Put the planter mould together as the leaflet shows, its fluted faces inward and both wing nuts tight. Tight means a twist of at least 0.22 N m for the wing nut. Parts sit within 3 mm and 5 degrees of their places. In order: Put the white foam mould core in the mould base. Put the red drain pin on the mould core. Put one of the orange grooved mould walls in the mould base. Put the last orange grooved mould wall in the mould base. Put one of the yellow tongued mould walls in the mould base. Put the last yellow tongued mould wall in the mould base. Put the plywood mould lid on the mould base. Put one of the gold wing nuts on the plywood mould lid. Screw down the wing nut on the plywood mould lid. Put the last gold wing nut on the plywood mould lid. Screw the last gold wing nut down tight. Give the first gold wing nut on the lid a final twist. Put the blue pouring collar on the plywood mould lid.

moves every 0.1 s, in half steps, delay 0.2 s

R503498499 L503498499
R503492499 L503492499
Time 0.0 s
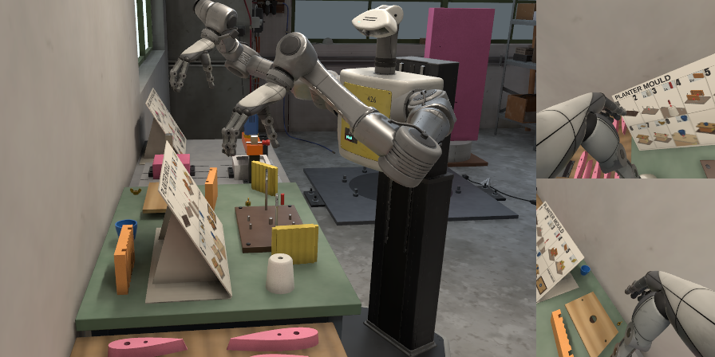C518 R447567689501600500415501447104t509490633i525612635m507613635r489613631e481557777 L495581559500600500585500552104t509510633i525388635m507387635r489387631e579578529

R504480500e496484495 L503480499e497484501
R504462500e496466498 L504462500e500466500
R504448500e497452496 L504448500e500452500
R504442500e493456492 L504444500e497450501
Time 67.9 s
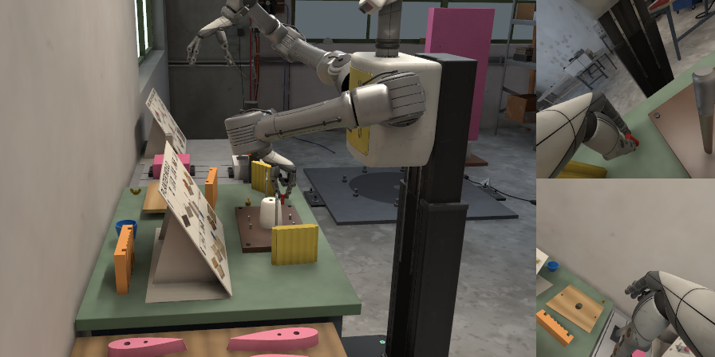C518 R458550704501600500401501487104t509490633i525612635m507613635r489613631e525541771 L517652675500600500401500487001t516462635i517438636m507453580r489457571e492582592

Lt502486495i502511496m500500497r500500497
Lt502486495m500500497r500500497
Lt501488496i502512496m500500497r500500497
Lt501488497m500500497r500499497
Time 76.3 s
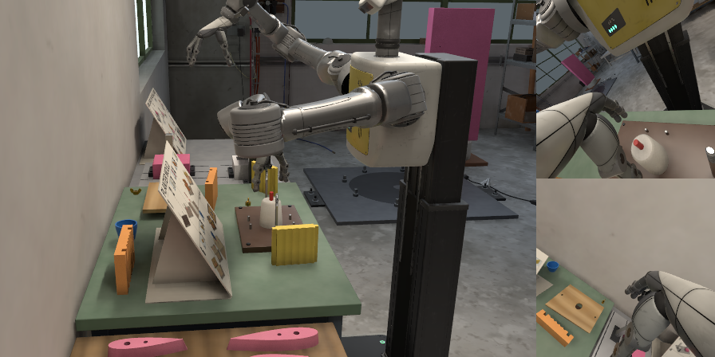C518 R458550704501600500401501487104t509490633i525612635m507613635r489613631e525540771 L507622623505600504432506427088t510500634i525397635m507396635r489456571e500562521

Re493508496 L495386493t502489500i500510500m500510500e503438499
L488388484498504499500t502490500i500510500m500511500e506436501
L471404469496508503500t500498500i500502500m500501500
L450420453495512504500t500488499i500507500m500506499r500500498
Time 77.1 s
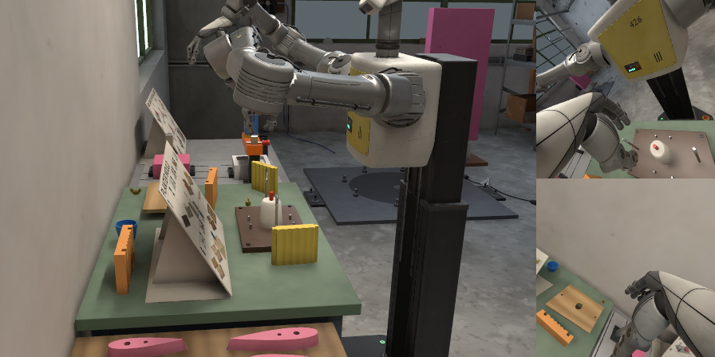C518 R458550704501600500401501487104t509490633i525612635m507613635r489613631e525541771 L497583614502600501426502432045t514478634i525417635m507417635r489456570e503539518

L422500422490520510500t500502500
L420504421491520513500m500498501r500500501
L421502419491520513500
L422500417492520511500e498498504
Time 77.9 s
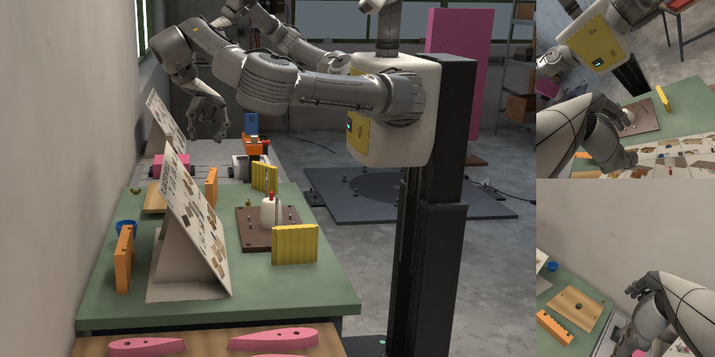C518 R458550704501600500401501487104t509490633i525612635m507613635r489613631e525541771 L466582584488599494413486453045t514480634i525419635m507418635r489456571e504539516

L417502422494520515500e492464523
L418500420494520515500e491472525
L422500417494520515500e489480526
L424504418495518513500e487486529
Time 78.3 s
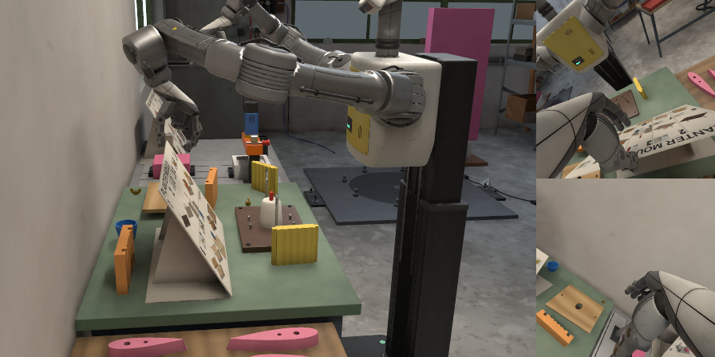C518 R458550704501600500401501487104t509490633i525612635m507613635r489613631e526540771 L449583569479597492409477466045t514480634i525419635m507418635r489456571e504533518

L425520419495518513500e482504529
L431540425495518513500
L447570442496514512500
L464592461497508510500
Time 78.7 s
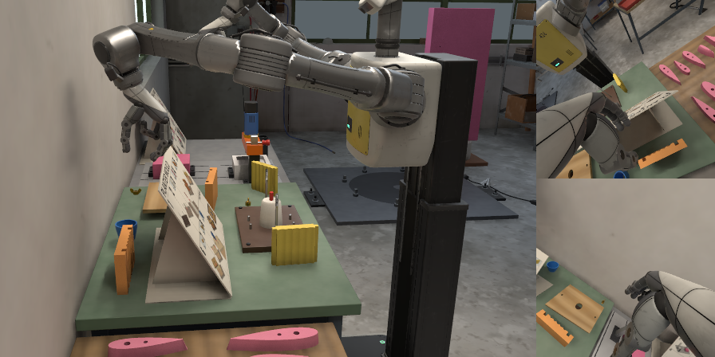C518 R458550704501600500401501487104t509490633i525612635m507613635r489613631e526540771 L430584551469595495407468480045t514480634i525419635m507418635r489456571e502530523

L484606480
L496610491498502504500e489556503
L503612495e491554504
L505606496
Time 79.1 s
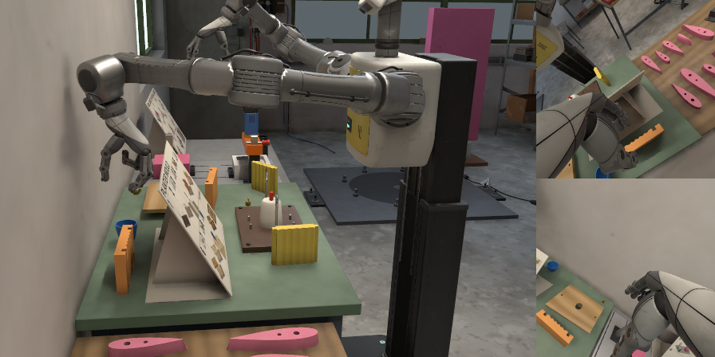C518 R458550704501600500401501487104t509490633i525612635m507613635r489613631e526540771 L421600543464593496408463487045t514480634i525419635m507418635r489456571e499541524

L505590496
L505568496
L504536497
hold
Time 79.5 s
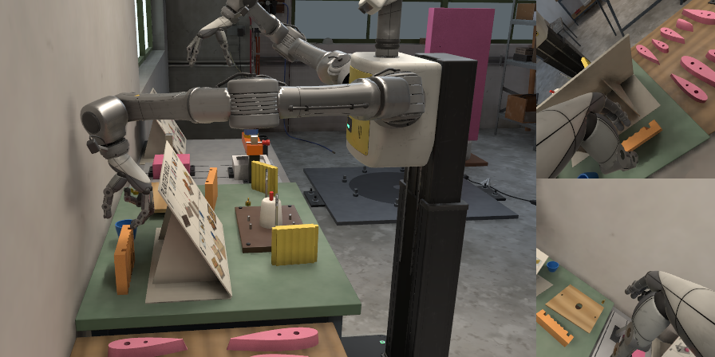C518 R458550704501600500401501487104t509490633i525612635m507613635r489613631e526540771 L421622543463593495408463488045t514480634i525419635m507418635r489456571e498551524

hold
hold
L504516493
L503536490
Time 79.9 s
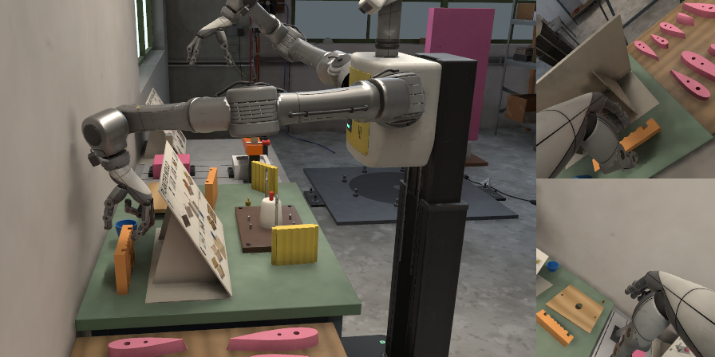C518 R458550704501600500401501487104t509490633i525612635m507613635r489613631e526540771 L421626542463593495408463488045t514480634i525419635m507418635r489456571e498554524

L504548493
L504546497
L504538500e495522513
L504526500e492514514
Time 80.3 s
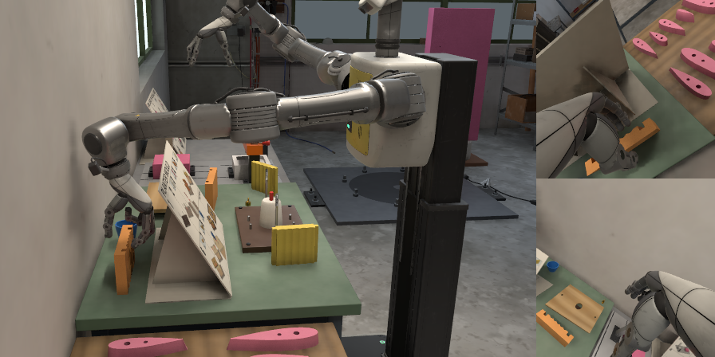C518 R458550704501600500401501487104t509490633i525612635m507613635r489613631e526540771 L421633541463593495408463488045t514480634i525419635m507418635r489456571e498558524

L504512500
hold
hold
hold
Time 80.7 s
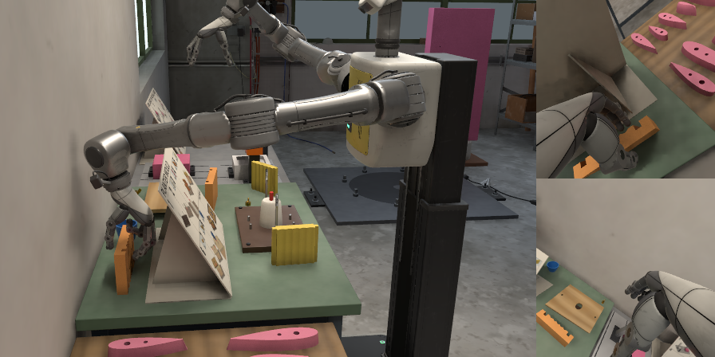C518 R458550704501600500401501487104t509490633i525612635m507613635r489613631e526540771 L422639542463593495408463488045t514480634i525419635m507418635r489456571e497561525

Lt501496500i500503500m500503500
Lt501495500i500505500m500505500
Lm500505500
Lt501497500i500505500m500505500
Lt500497500i500504500m500505500
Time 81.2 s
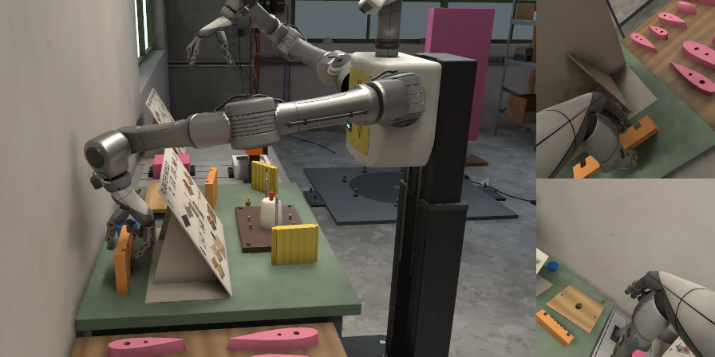C518 R458550704501600500401501487104t509490633i525612635m507613635r489613631e526540771 L422639542463593495408463488042t514478634i525420635m507420635r489456571e497561525

Li500504500m500505500
Lt500497500i500505500m500505500
Lt500497500m500505500
Lt501497500i500505500m500505500
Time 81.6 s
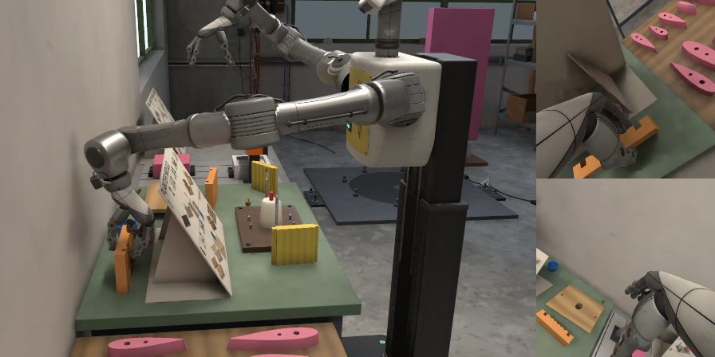C518 R458550704501600500401501487104t509490633i525612635m507613635r489613631e526540771 L422639542463593495408463488030t515473634i525427635m507427635r489456571e497561525

Lt500501500i500505500m500500499
Lt500495499i500502499m500503498
Lt502481495i499506497m499508496r500500498
Lt503470490i498512496m499514495r500500497
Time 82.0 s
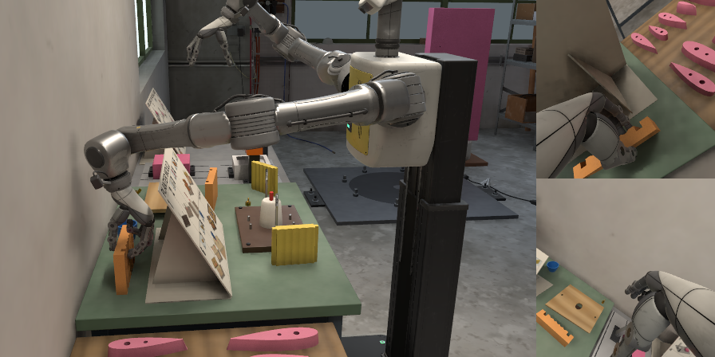C518 R458550704501600500401501487104t509490633i525612635m507613635r489613631e526540771 L422639542463593495408463488025t515472634i525431636m507431636r489456571e497561525

Lt503469489i498515495m499515494r500500497
Lt503471489m499516493r500500497
L501494498t502471489i498516494m499517493r500500497
L502484496t502472489r500500497
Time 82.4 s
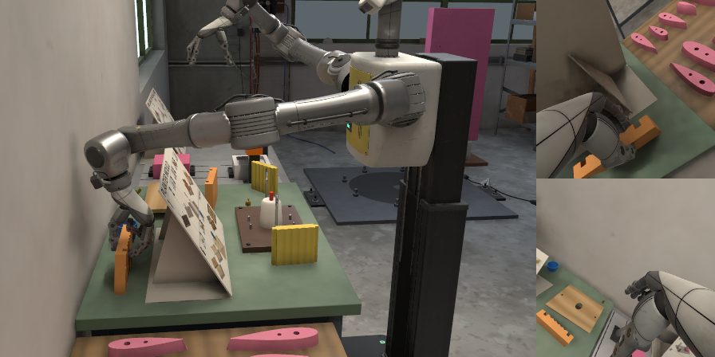C518 R458550704501600500401501487104t509490633i525612635m507613635r489613631e526540771 L422639542463593495408463488021t516468633i525432635m507432635r489456569e497561525

L504468497t502472490r500499497
L505452498t502472489r500499497
L504456500t502472489r500499497
L503474499t502472489r500499497
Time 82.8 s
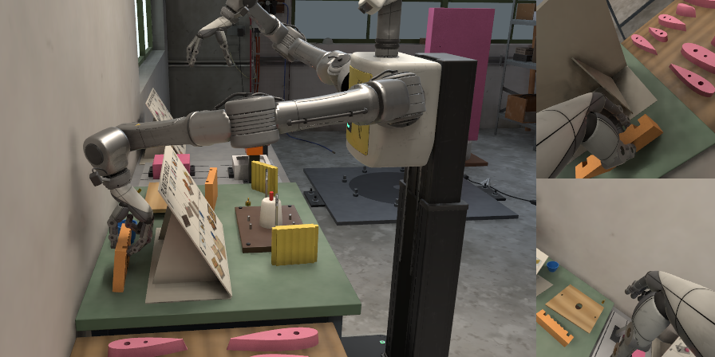C518 R458550704501600500401501487104t509490633i525612635m507613635r489613631e526540771 L421636541463593495408463488020t516468633i526432635m506432635r489456565e497559524

Lt502472489
Lt502472490r500499499
Lt502472490r500499499
L504486497t502472490m500517492
